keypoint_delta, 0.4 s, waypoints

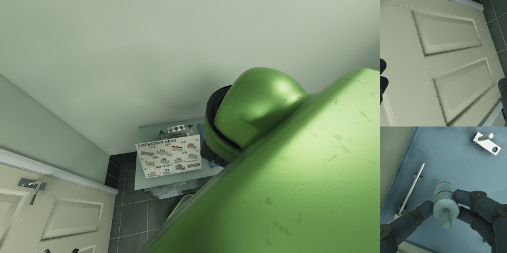R 291 856 659, 1 100 0, 74 0 -67, 21, tips 0 -19 145, 12 19 146, -12 20 147. L -572 808 -163, -65 71 28, 65 71 -27, 126, tips 0 75 145, 12 -74 147, -12 -74 147. Base. Head -52 55. Camera 992, 0 82 57, 100 0 0

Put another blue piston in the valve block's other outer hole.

R372444478502500477494500521t500512496i500491497m500489497 L500500500 B500500500 E500500
